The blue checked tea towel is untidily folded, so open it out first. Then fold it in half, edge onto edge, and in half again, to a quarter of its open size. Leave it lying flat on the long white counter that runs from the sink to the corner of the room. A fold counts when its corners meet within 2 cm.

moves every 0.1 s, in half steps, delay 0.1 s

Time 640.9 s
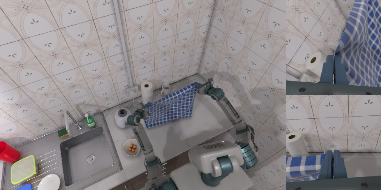C551 R583741471452532582586499551002e660785381 L493746432547529583555564447002e495800335

R490406525504494503500 L485410526512492514500
R484406534502492500500 L482410535509492516500
R480408543502492500500 L479410541509492516500
R477408549502492500500 L478410547509492516500
R476408555502492500500 L477410551511492516500
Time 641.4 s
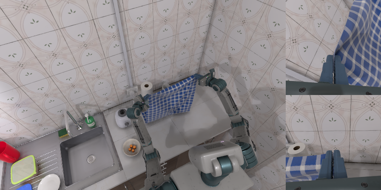C551 R580726478448531580584499555002e649779393 L490731439540529587551572453002e492789346

R473408558502492500500 L476412555511492516500
R471408560502492500500 L476412557511492516500
R469410562502494500500 L473412558510492514500
R469412562502494500500 L471412560510492514500
R469414560502494500500 L471414558509492516500
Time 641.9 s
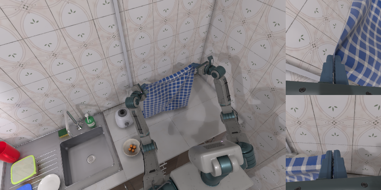C551 R574708492444530577580499559002e631769407 L485713452533527591544580460002e488775356

R471416558502492500500 L472418556509492516500
R474418556502492500500 L474420554509492516500
R474418556500492500500 L474420556507492516500
R474420556500492500500 L472420556505492515500
R470422558500492500500 L470422558505492515500
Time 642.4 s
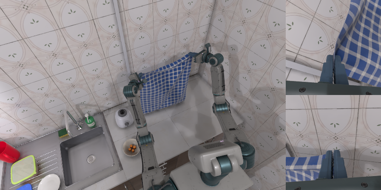C551 R569694502440530574577499563002e618754416 L480699462526526593538586466002e484760364

R469424560502492500500 L467424559505492515500
R469424562502492500500 L467424561505492515500
R473426562502492500500 L467426559506492513500
R476436555500494500500 L473436552506494511500
R481448541500494500500 L479450541506494509500
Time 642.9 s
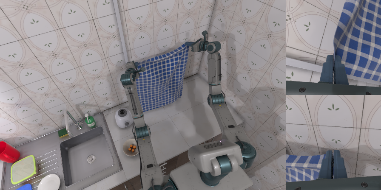C551 R564681515435530570573499568002e608735421 L474686475519525595531590470002e479743368

R486466524 L488468524505496507500
hold
R498490502
hold
L499496496
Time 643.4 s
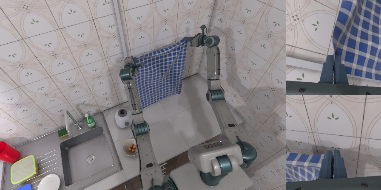C551 R562677519434530569572499569002e605729421 L473682478517524596529591472002e479738369

hold
hold
hold
hold
L497496495
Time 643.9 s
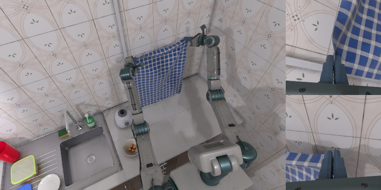C551 R562677519434530569572499569002e605729421 L472682478517524596529591472002e479738369

hold
hold
hold
hold
hold
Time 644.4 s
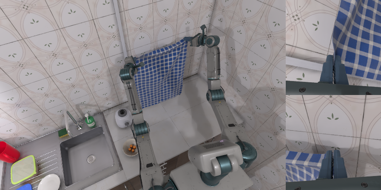C551 R562677519434530569572499569002e605729421 L472682478517524596529591472002e479738369

hold
hold
hold
hold
hold
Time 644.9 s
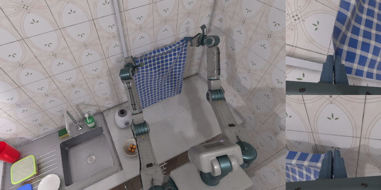C551 R562677519434530569572499569002e605729421 L472682478517524596529591472002e479738369

hold
hold
hold
hold
hold
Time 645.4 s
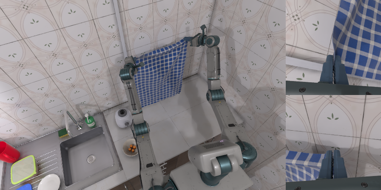C551 R562677519434530569572499569002e605729421 L472682478517524596529591472002e479738369

hold
hold
hold
hold
hold
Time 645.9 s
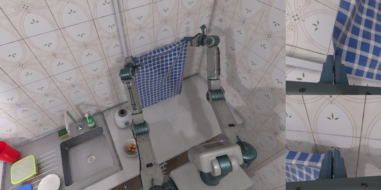C551 R562677519434530569572499569002e605729421 L472682478517524596529591472002e479738369

hold
hold
hold
hold
hold
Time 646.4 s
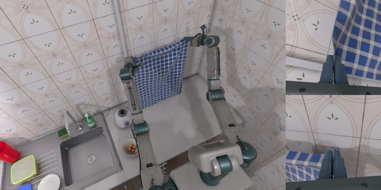C551 R562677519434530569572499569002e605729421 L472682478517524596529591472002e479738369

hold
hold
hold
hold
hold
R516498458502508500500 L516500456495506491500
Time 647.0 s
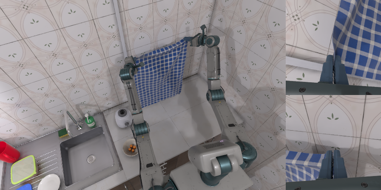C551 R562677519434530569572499569002e605729421 L472682478517524596529591472002e479738369

R532504420506516503500 L535508415493510481500
R546520386508522503500 L551522381491516472500
R553540373507524505500 L558540368491516470500
R551566375507524505500 L557566374491518470500
R546590386505524505500 L550592387491516472500
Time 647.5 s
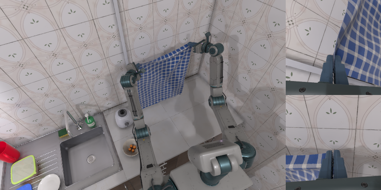C551 R570682501443525579581498559002e615748418 L481687460528525593540585465002e481752366

R541608396506524503500 L544610398489518470500
R539614403506526503500 L541616404490518466500
R539616403508526503500 L541614404490518466500
R539616403508524503500 L542612402489518468500
R540614401508522503500 L542610400489518472500
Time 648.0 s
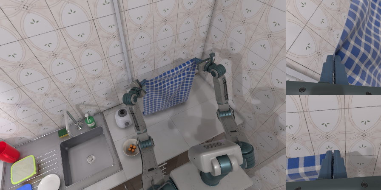C551 R580706481458520589590498543002e633772405 L490711440544522587553571454002e486776356

R540614401508522503500 L540610401488518474500
R537614403508522503500 L541612406488520476500
R537614405508522501500 L541614408486522475500
R535614407508522501500 L541614408486524477500
R533612406508522501500 L539614407486524477500
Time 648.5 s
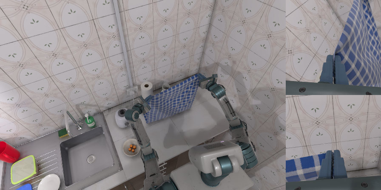C551 R588729464472514595596498529002e655787384 L499733423559521578557558442002e491796340

R533610406510524502500 L539616405486524477500
R533608404510524502500 L537618403484526477500
R535610407510524502500 L538618401484526477500
R538610409510524502500 L537616403484526477500
R539606416508522501500 L537610407485524479500
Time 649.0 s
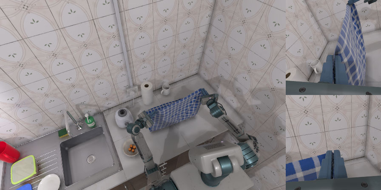C551 R594748448485508599599498515002e665798357 L506754407572518567555545429002e495811318

R538596421508522501500 L535602415487522481500
R532580433506518501500 L529584428489518484500
R526564446506516501500 L524566443490514486500
R516540464 L513540462494510491500
L506522479
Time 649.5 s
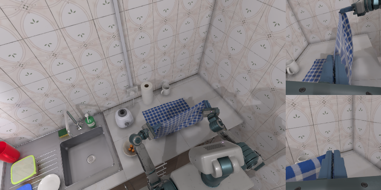C551 R600764436497504600600499503002e665806333 L512770393581514557550533420002e500819301

hold
hold
R500498500 L498498498
hold
hold
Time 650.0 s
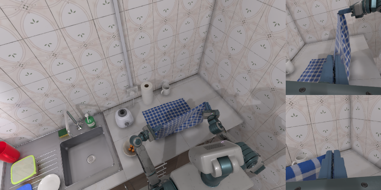C551 R600765435497504600600499503002e665806330 L513771393582514556550533420002e500819300

hold
hold
hold
hold
hold
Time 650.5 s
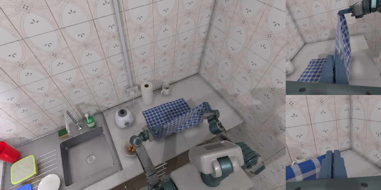C551 R600765435497504600600499503002e665806330 L513771393582514556550533420002e500819300

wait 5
R498506500498500500500 L496510497500500502500
R496516501 L496522497497500504500
R495530505494498499500 L496540497497500506500
R494540509490494498500 L494552499494498509500
R492546513486490498500 L491558505494496511500
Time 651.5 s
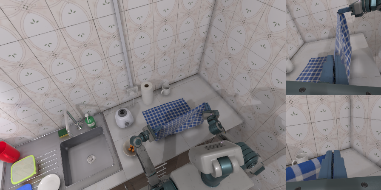C551 R600769436496506600600499504002e664807328 L512776393581517556549533419002e501820298

R489550518483486495500 L488558512494494511500
R485552526479484494500 L484554524496492511500
R482552533477482494500 L480550533496492511500
R479552541476482496500 L474546542496490513500
R476552544476482496500 L471542550496490513500
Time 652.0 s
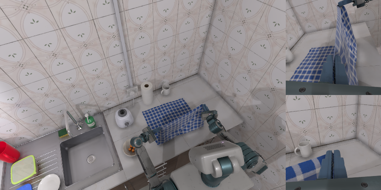C551 R598779440488518598599497513002e668804332 L510786397577525558550533420002e502820297

R475550548476482496500 L468540557496490513500
R474550552477480494500 L467538561496490513500
R474550554479480494500 L466538565496490511500
R474552556479480494500 L465538569498490512500
R474554554478482496500 L463538571496490511500
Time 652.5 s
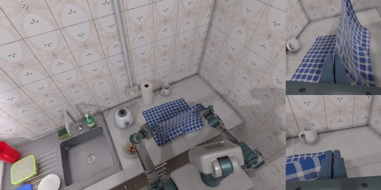C551 R592790451476534591596496527002e665804341 L503795410571533563552536422002e499818304

R474554552476482496500 L463538569496490513500
R475552550476482496500 L464538565496490513500
R477550549477480494500 L467540561496490513500
R478550547479480492500 L469542560496488513500
R480550545481480491500 L470546556496488513500
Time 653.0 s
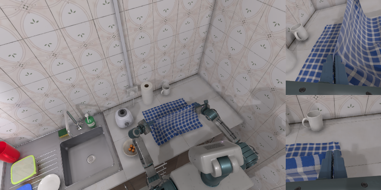C551 R588801462467549581592498539002e658806349 L497803423563541566554538425002e496815311

R480548545483480491500 L472546554496486513500
R480548545485480491500 L473546552493486515500
R480550545486480489500 L473544552493484515500
R478550547486480489500 L473542552493484515500
R478550547486480489500 L474544552491484515500
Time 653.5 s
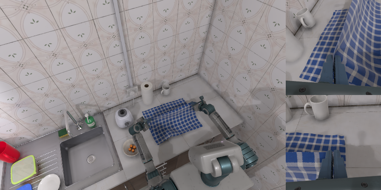C551 R584811470461558571587497550002e649807357 L492811433554549569556540428002e496812317

R478550547486480489500 L474544552491484515500
R479550547486480489500 L474544552493484515500
R481548547486480489500 L475544550493484515500
R482548546486480489500 L475544550493484515500
R482546544486480487500 L475546550494484513500
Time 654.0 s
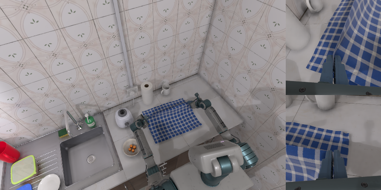C551 R580822481456568558578497563002e638807367 L487822445541558571560541432002e496809323

R482546542486480487500 L475546550494484513500
R482544542486480487500 L475546550493484515500
R482546544486480489500 L475546550493482515500
R482544544486482489500 L477546549493484515500
R485538538488484490500 L481540541494486513500
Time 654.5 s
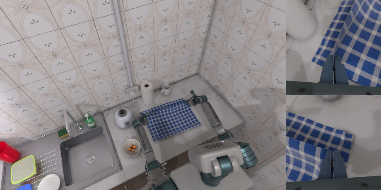C551 R576832489454576545569498573002e627803378 L482831455528564571563544436002e496804330

R489528528491486492500 L484532532494488511500
R493516517
hold
hold
R500496498500500498500 L496496497
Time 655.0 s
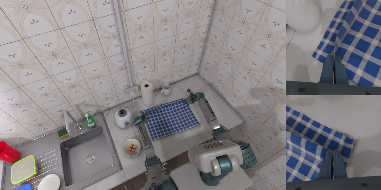C551 R574836493454580539564499577002e622799384 L480836460521567571564545438002e496802334

hold
R500496498
R500494498 L497496495
R503484492502502500500 L497486491502502498500
R508470489504506503500 L501472484504504499500
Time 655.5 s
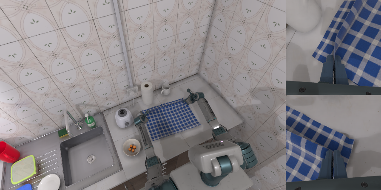C551 R574836493454580539564499577002e622799384 L480836460521567571564545438002e496802334

R512452480507508505500 L505456474507506495500
R513438472511512508500 L510442467507508493500
R514430466513514508500 L511436463507510493500
R514426466512514510500 L513430460507512493500
R512424466512514510500 L513430460508514491500
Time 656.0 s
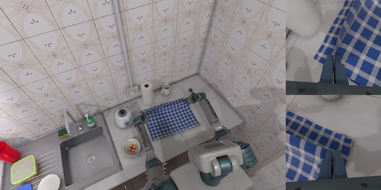C551 R576826489454575547570498572002e629802379 L482826455527563572562546436002e497804330

R510424465512514510500 L513430460508514491500
R508424465512516510500 L513430462510514492500
R510424465512516510500 L513428462510512492500
R510424465512516510500 L513428460510512492500
R510424465512514510500 L514428458510512492500
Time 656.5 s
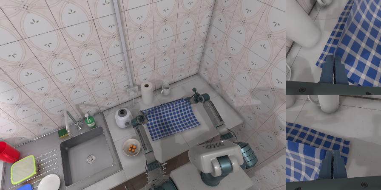C551 R579812484454568557577497564002e638804373 L485813448537558573559546434002e497807327

R510424467512514510500 L513428460508514491500
R510426467512514510500 L513430464508514491500
R507436471510512510500 L511438470507512493500
R504448476509510508500 L510450475507510495500
R501466484 L507468481505506497500
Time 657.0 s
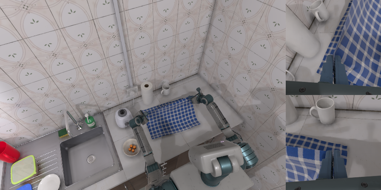C551 R580800478455561565582498558002e646803369 L488802442545552572556547432002e495808325

hold
L501492494
hold
hold
hold
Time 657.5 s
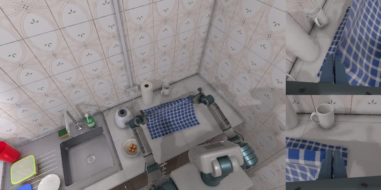C551 R581798477456559567583498556002e646803369 L489799441547551572555547431002e495808325

hold
R500496498 L500496498
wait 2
R497502504 L497504504500498500500
R494510511498498498500 L494510509498496500500
R490520521494494497500 L491522519496492501500
R489530530493492495500 L485530526495490503500
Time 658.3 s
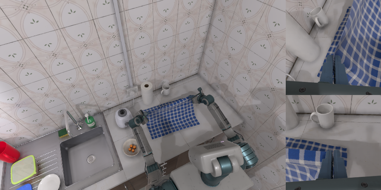C551 R580799479455560566582498557002e645803370 L488801442545552573556546432002e495807326

R486536534491490494500 L484536532495488503500
R486540536491490492500 L484538534495488503500
R484540534491490492500 L484538534493486503500
R484540532491490492500 L484538532493486505500
R485542528491490492500 L484540532493486505500
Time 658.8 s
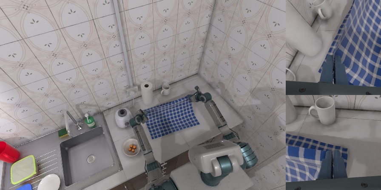C551 R577807486454566559578498562002e636802375 L485809449539556574561545434002e496806328

R487542528491490492500 L487540530495488507500
R487544526491490492500 L487544530495488507500
R487544528493490493500 L487546530496488509500
R489546527493490493500 L485546528496488509500
R489546527493490493500 L485546528496488509500
